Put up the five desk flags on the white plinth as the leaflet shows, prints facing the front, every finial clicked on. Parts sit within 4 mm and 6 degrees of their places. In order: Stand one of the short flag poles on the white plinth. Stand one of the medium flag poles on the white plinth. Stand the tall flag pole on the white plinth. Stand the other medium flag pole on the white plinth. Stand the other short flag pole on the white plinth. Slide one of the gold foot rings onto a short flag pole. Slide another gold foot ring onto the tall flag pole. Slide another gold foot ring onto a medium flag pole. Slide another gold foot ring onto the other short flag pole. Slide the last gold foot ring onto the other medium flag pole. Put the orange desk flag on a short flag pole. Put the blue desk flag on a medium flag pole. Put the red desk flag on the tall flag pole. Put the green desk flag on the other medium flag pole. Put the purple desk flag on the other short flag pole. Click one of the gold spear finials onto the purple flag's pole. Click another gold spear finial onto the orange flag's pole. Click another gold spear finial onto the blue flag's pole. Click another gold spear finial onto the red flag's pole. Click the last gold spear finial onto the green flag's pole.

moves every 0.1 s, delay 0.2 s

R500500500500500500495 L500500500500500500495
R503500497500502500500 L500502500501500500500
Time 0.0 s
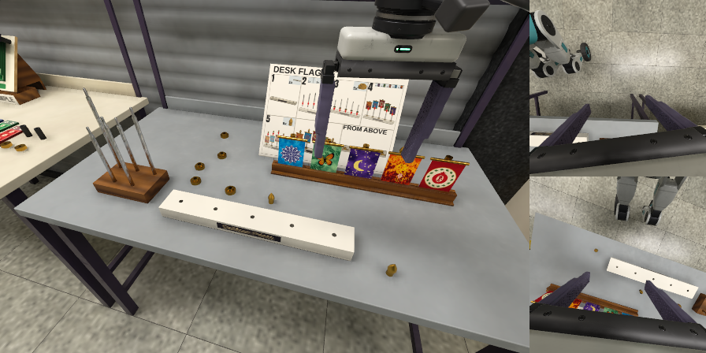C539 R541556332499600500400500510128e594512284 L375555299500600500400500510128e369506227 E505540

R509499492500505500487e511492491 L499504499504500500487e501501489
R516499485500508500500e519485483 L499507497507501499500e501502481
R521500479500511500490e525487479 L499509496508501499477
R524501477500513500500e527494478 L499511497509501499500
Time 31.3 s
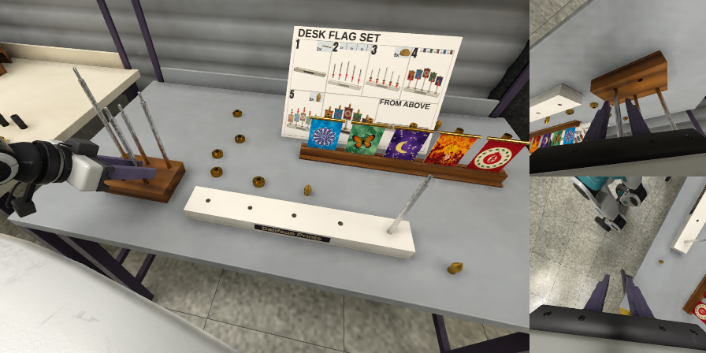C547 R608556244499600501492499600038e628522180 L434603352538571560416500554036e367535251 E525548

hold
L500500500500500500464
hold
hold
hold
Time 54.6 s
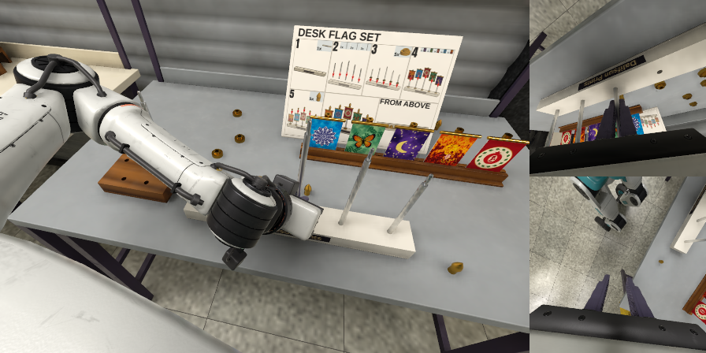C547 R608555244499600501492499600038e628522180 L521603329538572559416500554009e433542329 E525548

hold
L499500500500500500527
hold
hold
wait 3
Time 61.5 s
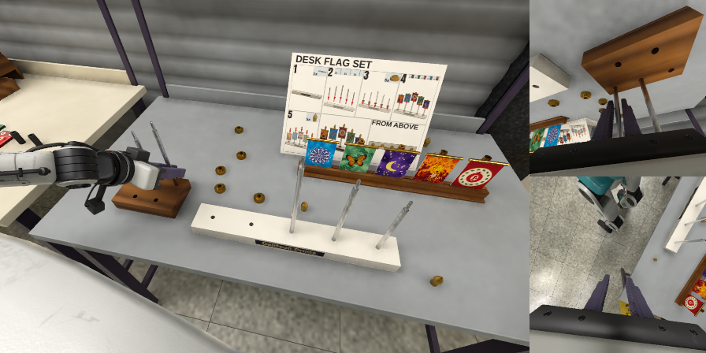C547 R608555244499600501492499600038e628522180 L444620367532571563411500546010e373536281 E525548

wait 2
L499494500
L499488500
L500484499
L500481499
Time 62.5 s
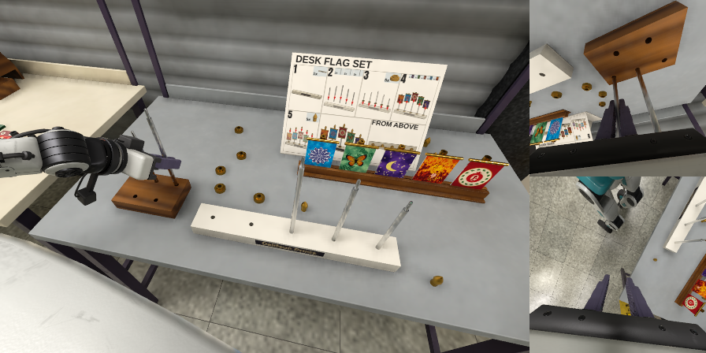C547 R608555244499600501492499600038e628522180 L444611366532571563411500546009e371535277 E525548

L538497472501512499500e501503502
L540499474500513500500
L543499476499513500500
L545499477500513500500
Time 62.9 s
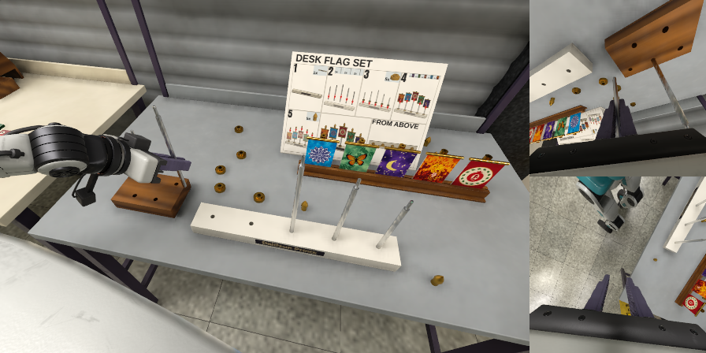C547 R608555244499600501492499600038e628522180 L456606358540570559417500556009e371534276 E525548

L544499478500513500500
L543500479499513499500
L541500479500511499500
L539499477500509500500e517501529
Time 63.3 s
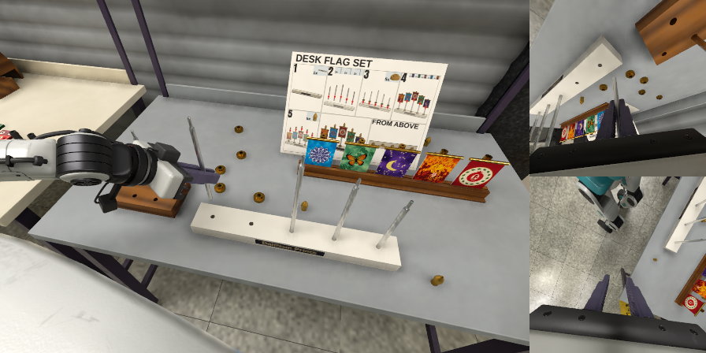C547 R608555244499600501492499600038e628522180 L475605347550571550430500572009e375535286 E525548

L538497475500508500500e521499531
L536498477500507500500
L523505486500504500500
L508511495
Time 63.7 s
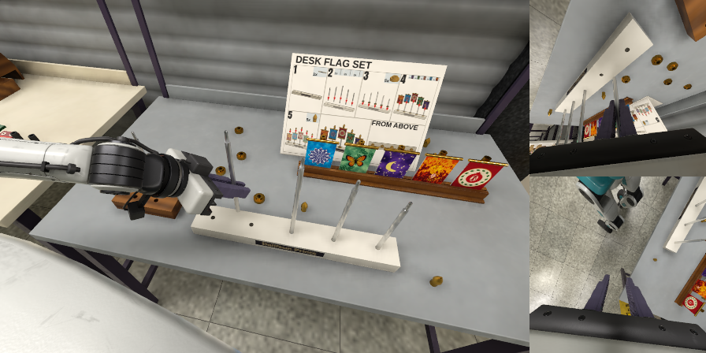C547 R608556244499600501492499600038e628522180 L493606337558571541442500581009e383537299 E525548

L500510499
L499507500
hold
L500501500
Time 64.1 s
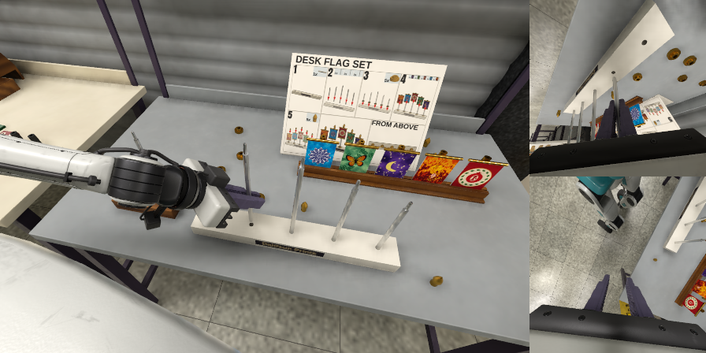C547 R608556244499600501492499600038e628522180 L499609333559571539445500583009e388539305 E525548

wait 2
L500501500
L500503499
L500504499
L500504499
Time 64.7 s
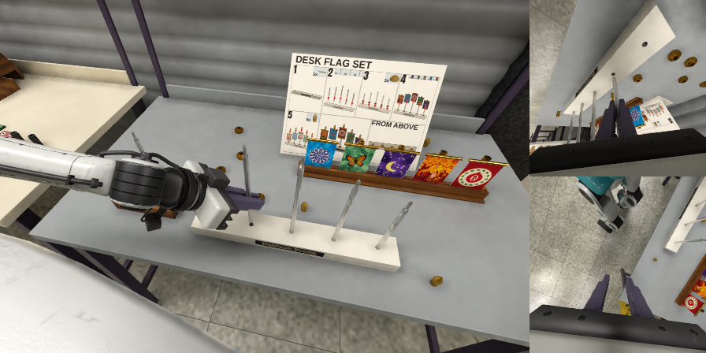C547 R608556244499600501492499600038e628522180 L499610333559571539445500583009e388539305 E525548

L500503499
L500503499
L500503499
hold
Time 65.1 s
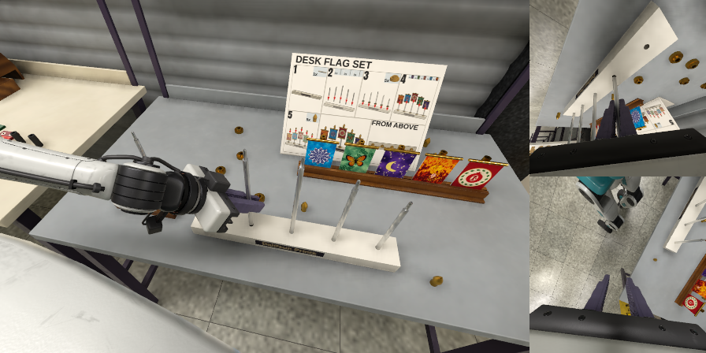C547 R608556244499600501492499600038e628522180 L499612332559571539445500583009e388540305 E525548

L500502500
L500502500
L500502500
L500504500
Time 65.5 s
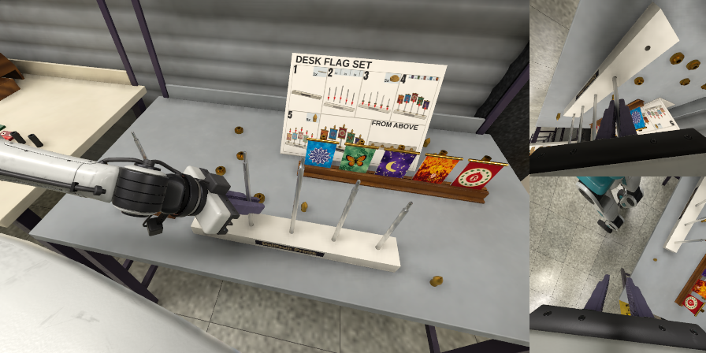C547 R608556244499600501492499600038e628522180 L499613332559571539445500583009e388540305 E525548

L500507500
L500500500
L499500500
hold
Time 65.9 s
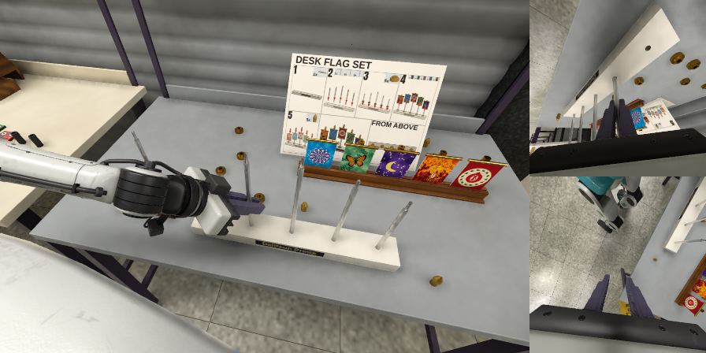C547 R608556244499600501492499600038e628522180 L499613332559570540445499583009e388541306 E525548

hold
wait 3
L499500501
hold
hold
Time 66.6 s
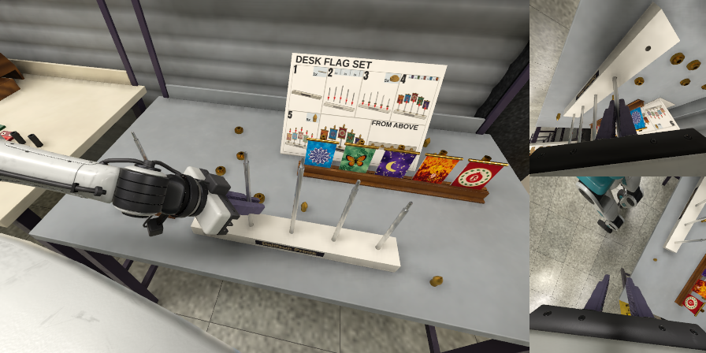C547 R608556244499600501492499600038e628522180 L499613332559571539445500583009e388540305 E525548

L500500501
L500501501
L500502500
L500504500
L500505500
L500500500
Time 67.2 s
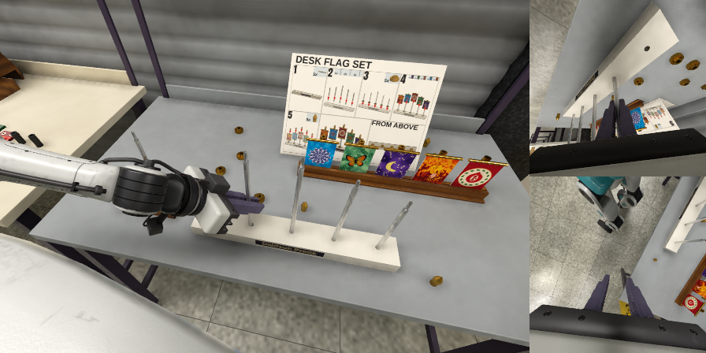C547 R608556244499600501492499600038e628522180 L499613333559571539445500583009e388540305 E525548

hold
hold
hold
hold
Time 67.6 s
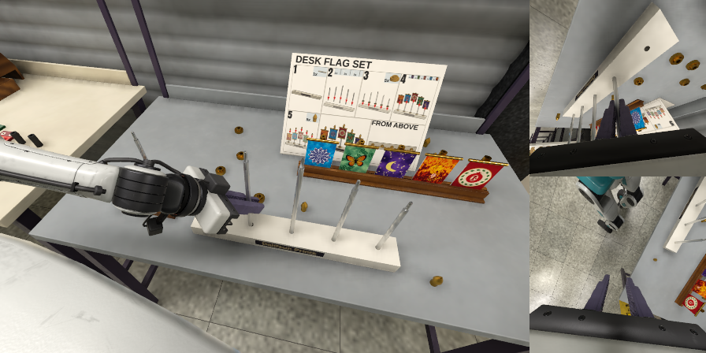C547 R608556244499600501492499600038e628522180 L499613333559571539445500583009e388540305 E525548

hold
L500500501
hold
L500501501
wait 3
L500502500
L500503500
hold
L500504501
L500504500
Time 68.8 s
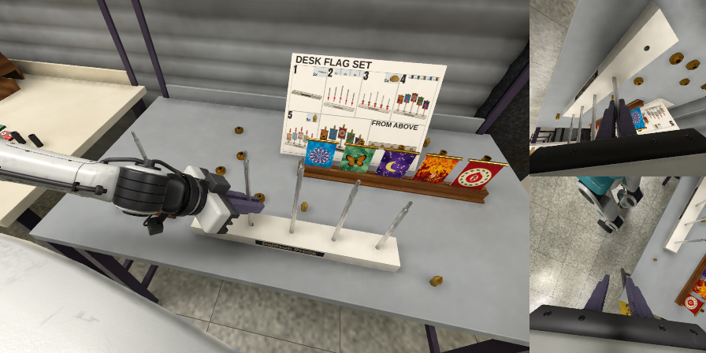C547 R608556244499600501492499600038e628522180 L499613333559571539445500583009e388540305 E525548

hold
L499503500
hold
L499503501
L500504501
hold
L501503501
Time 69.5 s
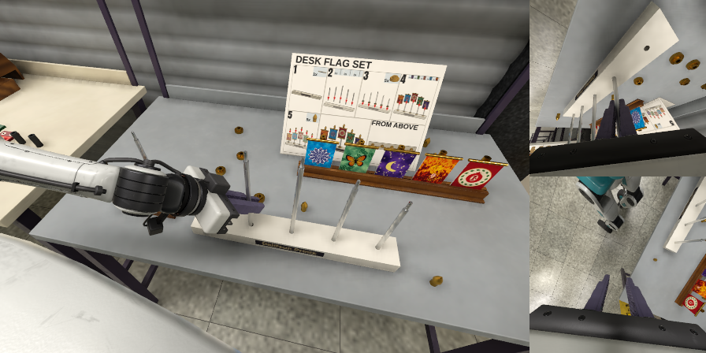C547 R608556244499600501492499600038e628522180 L499613333559570539445500583009e388540305 E525548

L501503500
L500503499
hold
L499503498
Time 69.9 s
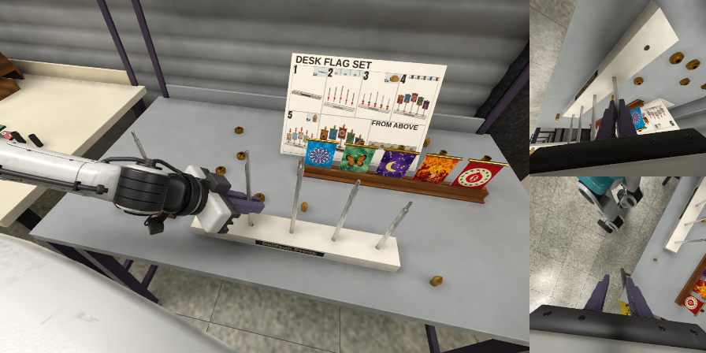C547 R608556244499600501492499600038e628522180 L499613333559571539445500583009e388540306 E525548

L499504498
L498504498
L497504498
hold
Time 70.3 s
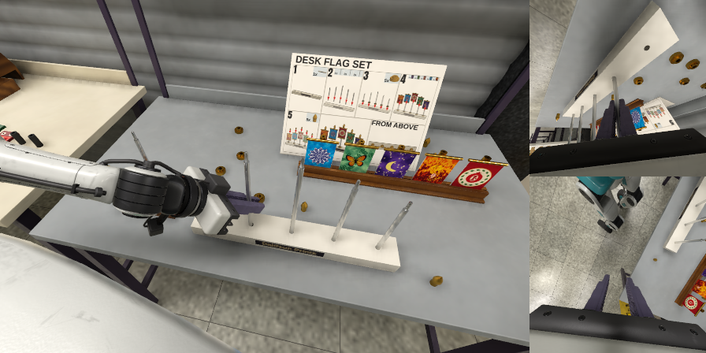C547 R608556244499600501492499600038e628522180 L499613333559570540445499583009e388541305 E525548

L497504499
L497505500
L498505501
L498505502
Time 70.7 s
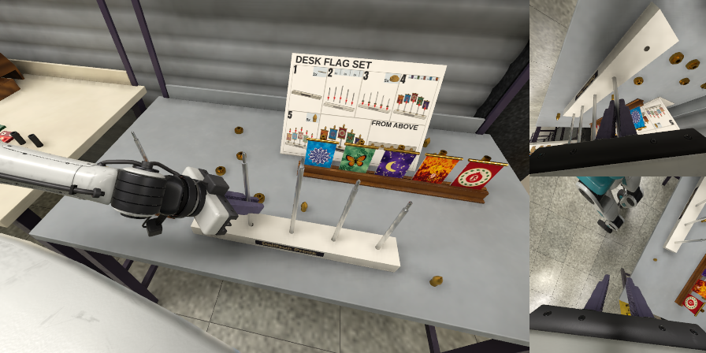C547 R608556244499600501492499600038e628522180 L498613333560570540445500583009e387541304 E525548

L499504503
hold
L500504503
L501504503
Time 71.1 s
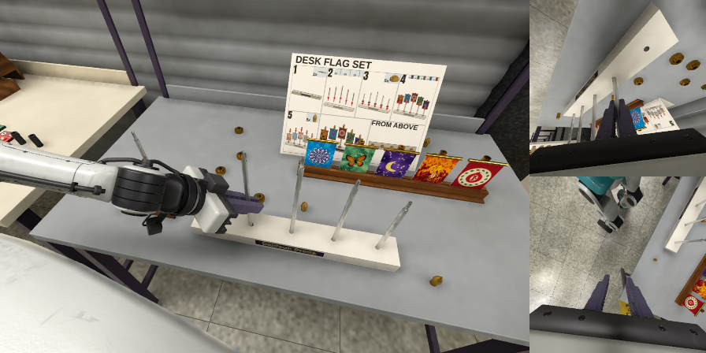C547 R608556244499600501492499600038e628522180 L498613333560570539445501583009e387540305 E525548

L502504503
L501503502
L501503501
L500503500
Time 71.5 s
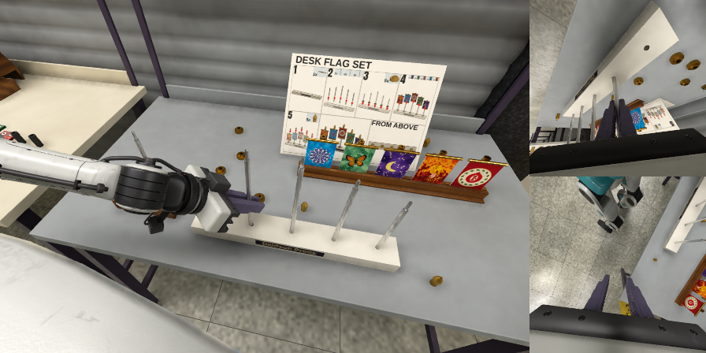C547 R608556244499600501492499600038e628522180 L499613333559571539445500583009e388540306 E525548

L500503499
L500503498
L500503497
L499503496
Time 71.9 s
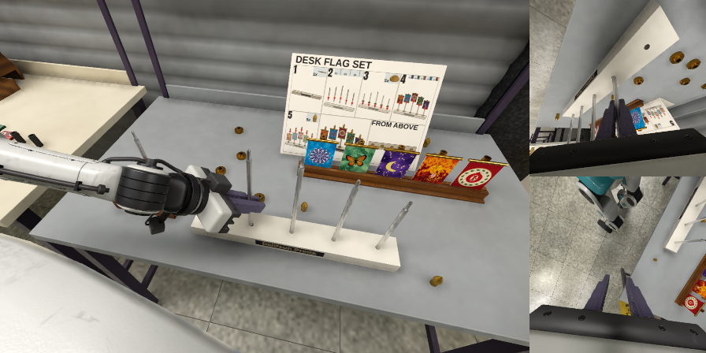C547 R608556244499600501492499600038e628522180 L499613333559570539445500583009e389541306 E525548

L499504495
L499504496
L498504496
L497504496
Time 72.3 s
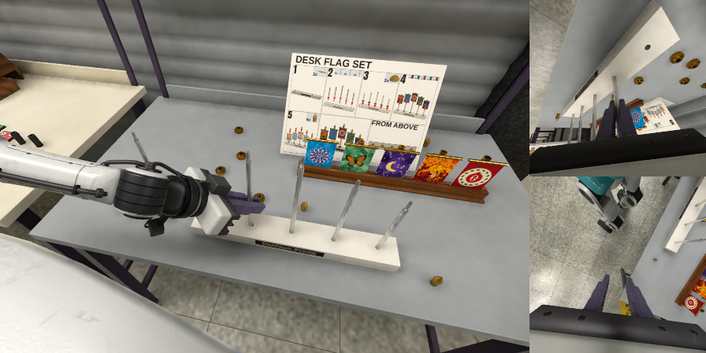C547 R608556244499600501492499600038e628522180 L499613333559570540445499583009e388541305 E525548

L497504496
hold
L498505498
L498504499
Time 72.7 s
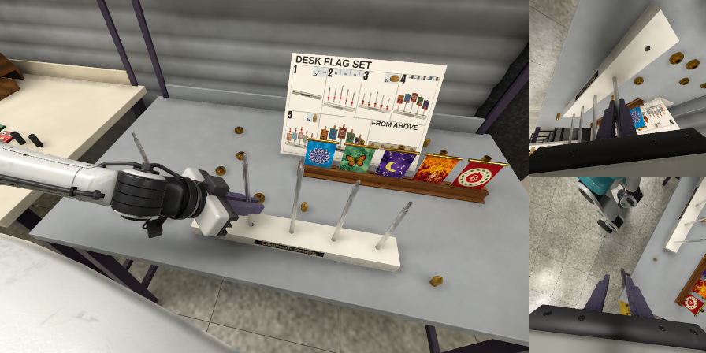C547 R608556244499600501492499600038e628522180 L499613332559570540445499583009e388541305 E525548

hold
L498504500
L498504502
hold
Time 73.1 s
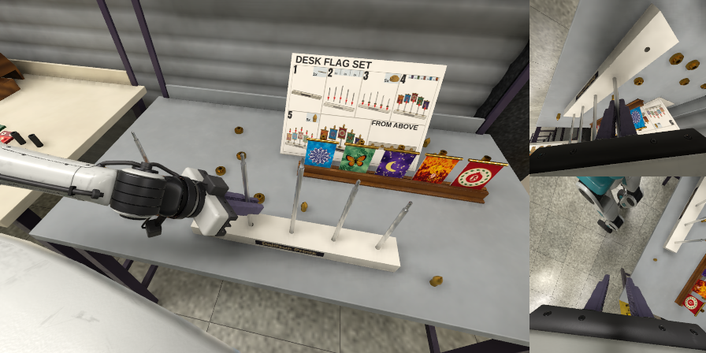C547 R608556244499600501492499600038e628522180 L498613332560570540445500583009e387541304 E525548

L498504503
L498504504
L499504504
L500504505
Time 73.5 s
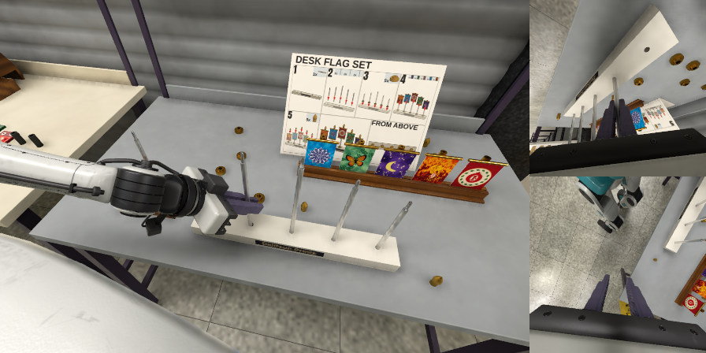C547 R608556244499600501492499600038e628522180 L498613333560570539445501583009e387541304 E525548

L500504506
L500503505
L500503502
L501503501
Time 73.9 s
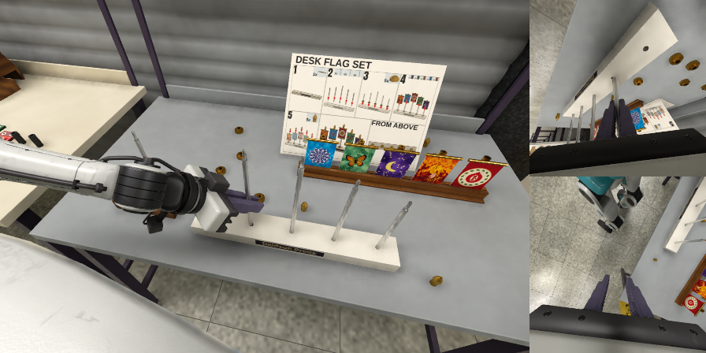C547 R608556244499600501492499600038e628522180 L499613334559571539445501583009e388540305 E525548

L502503501
L502503501
L502503499
L501503498
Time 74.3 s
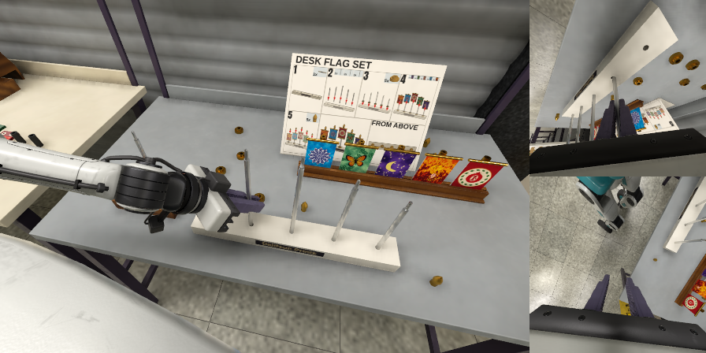C547 R608556244499600501492499600038e628522180 L499613334559571539445500583009e388541306 E525548

L501503497
L501503497
L501503496
L500503495
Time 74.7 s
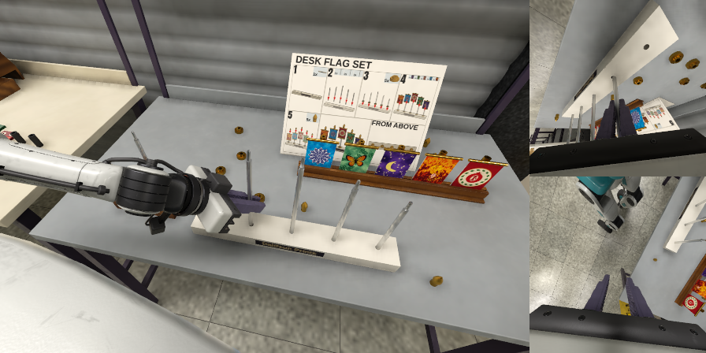C547 R608556244499600501492499600038e628522180 L499613333559570540445499583009e389541306 E525548

L500502497
L500503499
hold
L501502499
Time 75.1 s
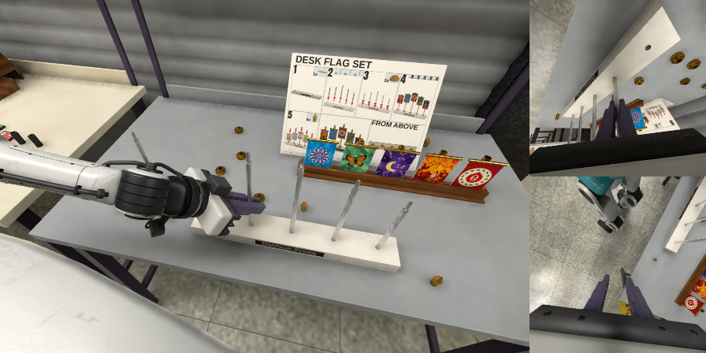C547 R608556244499600501492499600038e628522180 L499614333559570540444499583009e389541306 E525548

L501502499
L500503499500501500500
L500503499501501499500
L500503500
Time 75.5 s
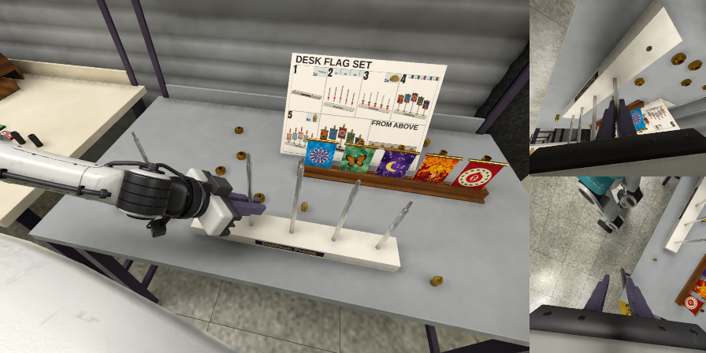C547 R608556244499600501492499600038e628522180 L500615333559570540444500583009e389542306 E525548

L500503501
L500503500501500500500
L500503500
L500503500
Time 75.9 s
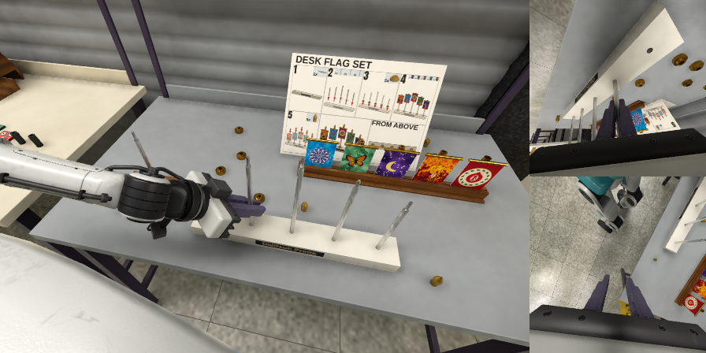C547 R608556244499600501492499600038e628522180 L500616333560570540445499584009e389542306 E525548

L501504501
L501504501
L500503500
L500504500
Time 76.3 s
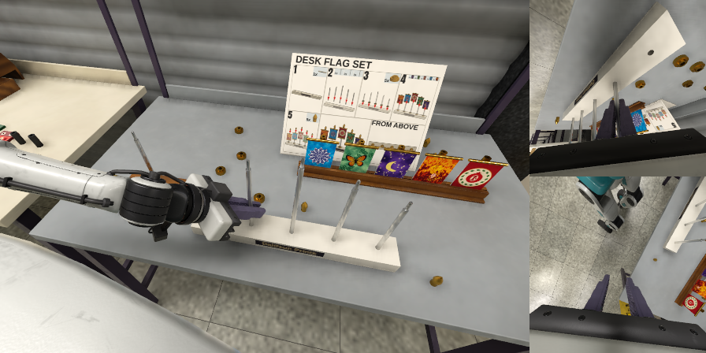C547 R608556244499600501492499600038e628522180 L500618333560569540445498584009e389543306 E525548

L500504500
L500503500
L501503500501500500500
L501503500
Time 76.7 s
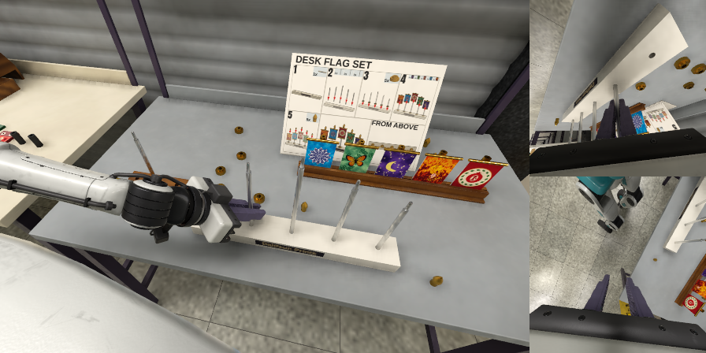C547 R608556244499600501492499600038e628522180 L500619333560569540445499584009e390544306 E525548

L500503500
L500504500
L500504501
L500505501
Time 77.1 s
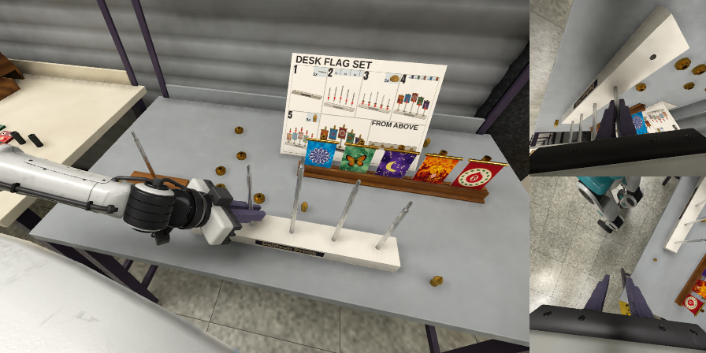C547 R608556244499600501492499600038e628522180 L500621333560569541445498584009e390545306 E525548

L499505500
hold
L499504500499500501500
hold
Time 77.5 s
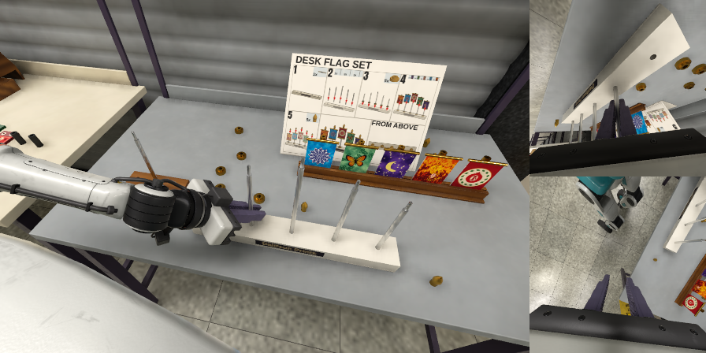C547 R608556244499600501492499600038e628522180 L500621333560568541445498584009e390545306 E525548

hold
L500500500500500500500
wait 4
L500500500500500500527
hold
hold
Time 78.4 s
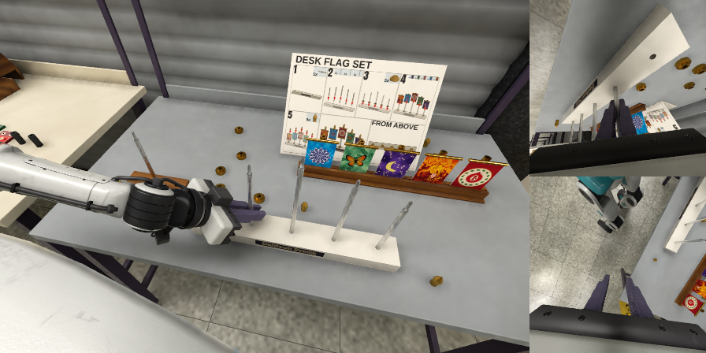C547 R608556244499600501492499600038e628522180 L500621333560569541446498584009e390545306 E525548

hold
hold
hold
hold
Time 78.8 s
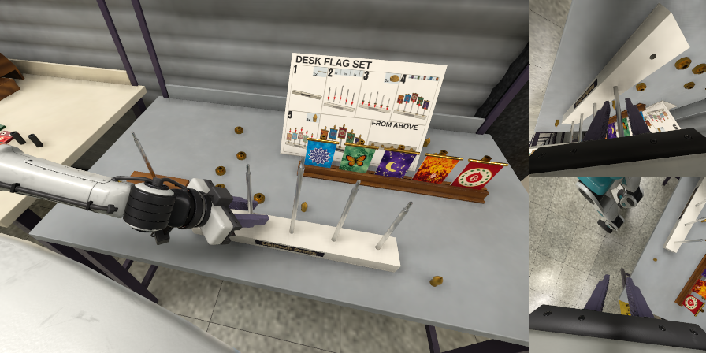C547 R608556244499600501492499600038e628522180 L500621333560569541446498584036e390545306 E525548

hold
L493498495
L484496490
L478495486
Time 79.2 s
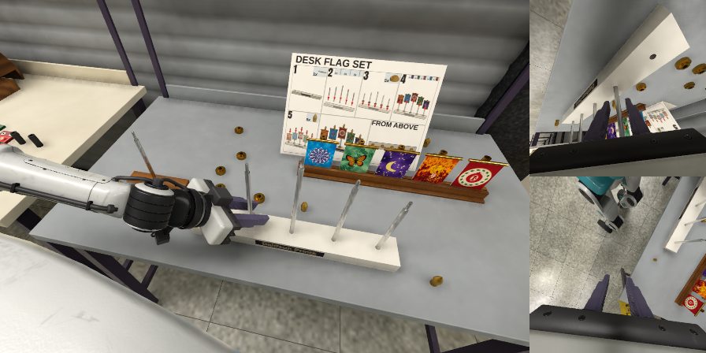C547 R608556244499600501492499600038e628522180 L499620332560569541446498584036e390545306 E525548

L473494486
L467496495499499500500
L462498506498497500500
L459499511497497500500
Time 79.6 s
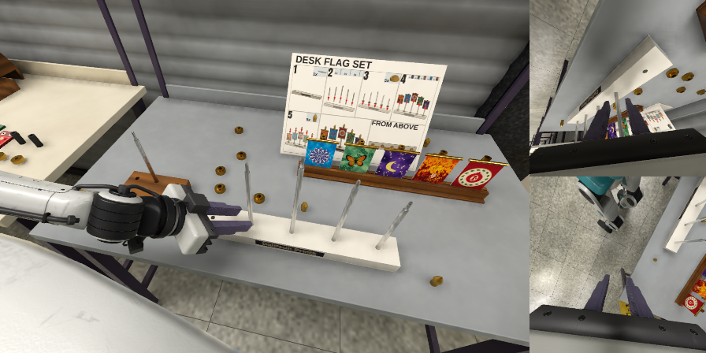C547 R608556244499600501492499600038e628522180 L488618327560569541445498584036e381541297 E525548

L459499512498497500500
L460499514499496500500
L461497514499496501500
L461495516500496501500
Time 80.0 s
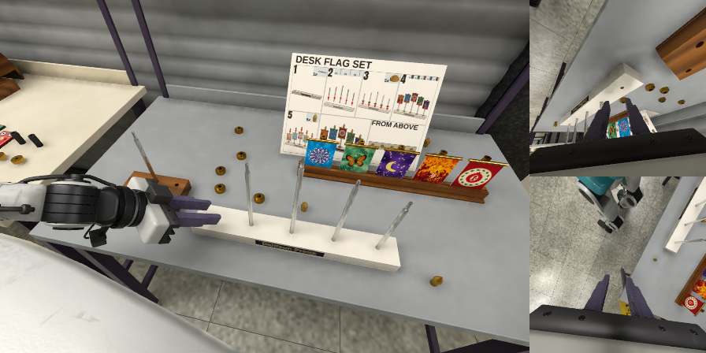C547 R608556244499600501492499600038e628522180 L470617332558570542441500581036e372533280 E525548

L462495517500496500500
L467495515500496500500
L472495513500497500500
L474495512500497500500
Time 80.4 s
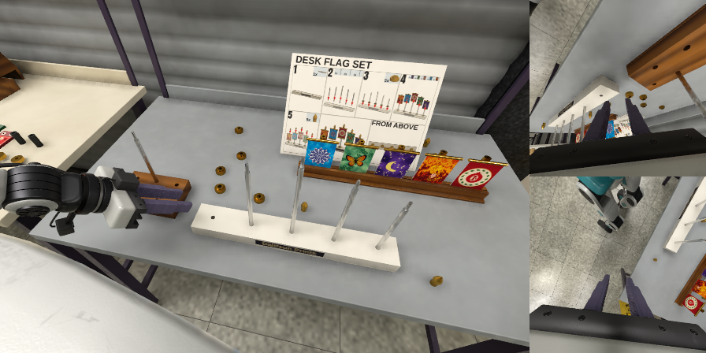C547 R608556244499600501492499600038e628522180 L453615339555571545436500577036e370523272 E525548

L471496513500497500500
L467497515500497500500
L466498518500496500500
L467499521500496500500
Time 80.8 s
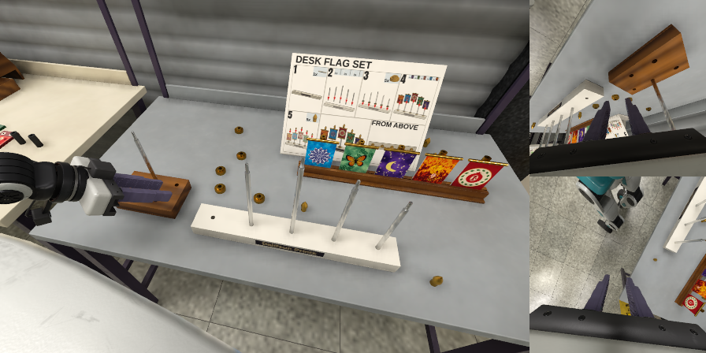C547 R608556244499600501492499600038e628522180 L441613345553571547433500574036e374510274 E525548

L468499524500497500500
L469499527500498500500
L480504527500498501500
L501513525
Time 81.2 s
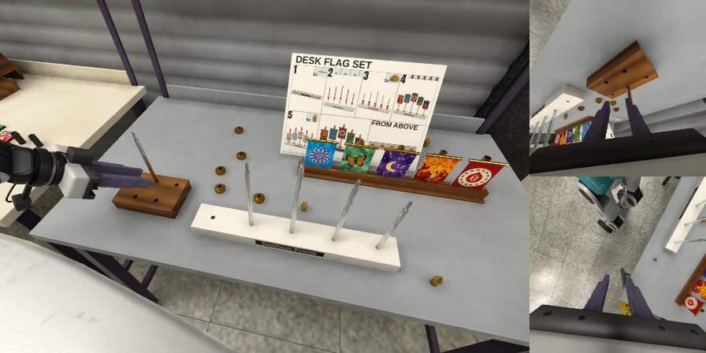C547 R608556244499600501492499600038e628522180 L426613355551570550430501571036e380502281 E525548

L514517523500499500500
L515515519
L512510514
L509506509
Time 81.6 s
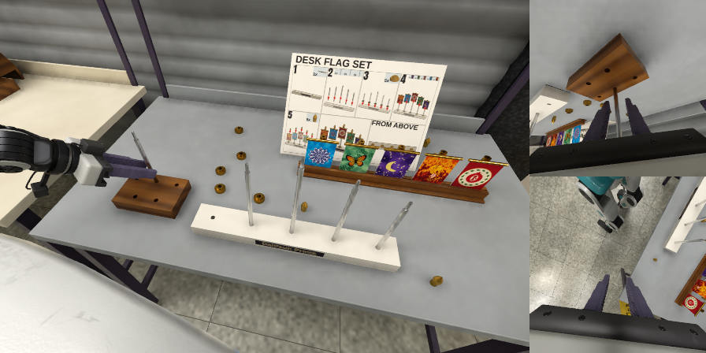C547 R608556244499600501492499600038e628522180 L427618366550571550429501570036e381508289 E525548

L506503505
hold
hold
L500500500
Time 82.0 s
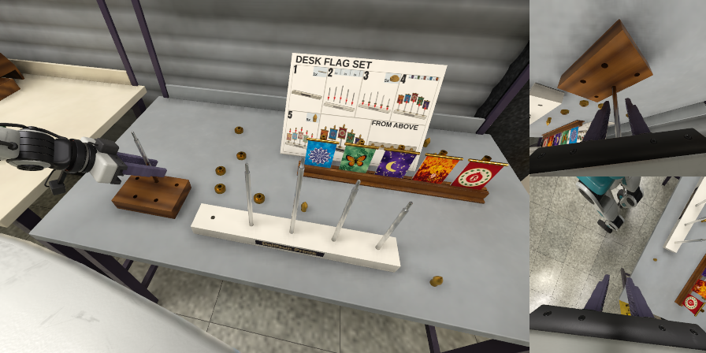C547 R608556244499600501492499600038e628522180 L431620369550571550428501570036e381513292 E525548

hold
hold
L502501499500500500490
L503501498500500500464
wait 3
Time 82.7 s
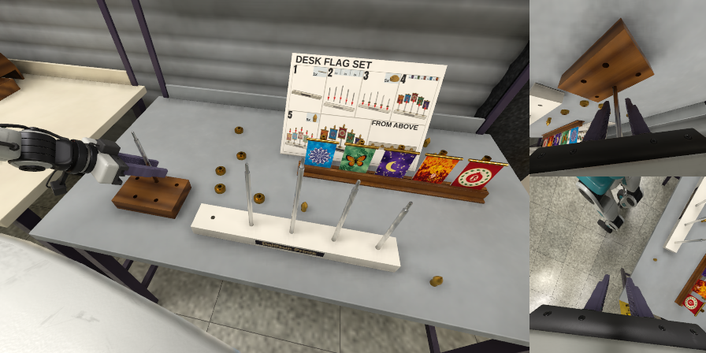C547 R608556244499600501492499600038e628522180 L431621369550571550428501570035e381514292 E525548

hold
hold
L500494500
L500488499
L501483500
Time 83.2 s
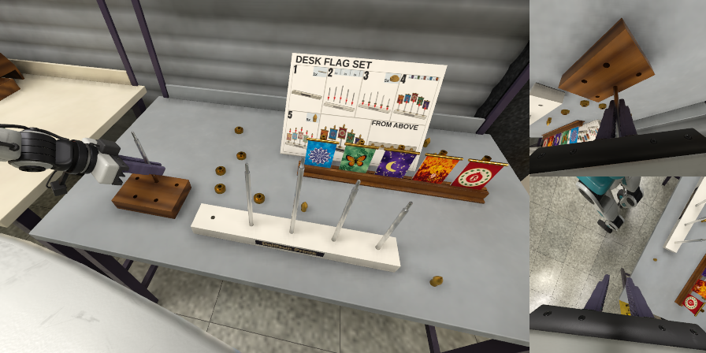C547 R608556244499600501492499600038e628522180 L431621369550571550428501570009e381514292 E525548

L502481500
L502480500
L504480498
L513486488500501500500
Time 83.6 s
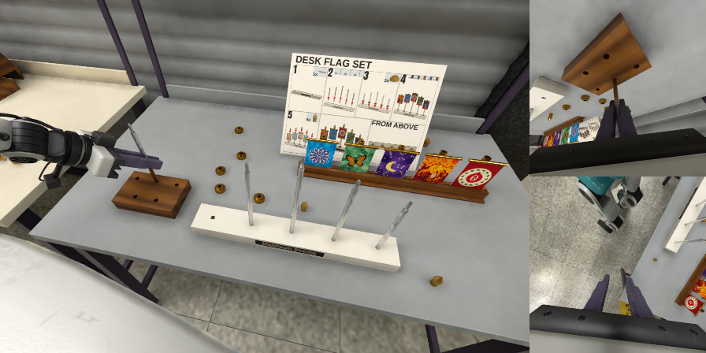C547 R608556244499600501492499600038e628522180 L432614369549571550428500570009e383507291 E525548

L524492479500503500500
L529496476500503500500
L531498476500503500500
L532499477500503500500
